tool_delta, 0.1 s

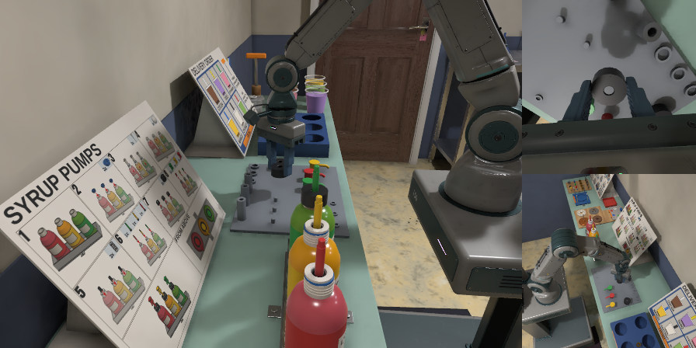R 44 391 813, 0 100 0, -71 0 71, 41. Camera 1265, 0 45 89, 100 0 0

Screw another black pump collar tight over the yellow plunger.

R510489451501500466490
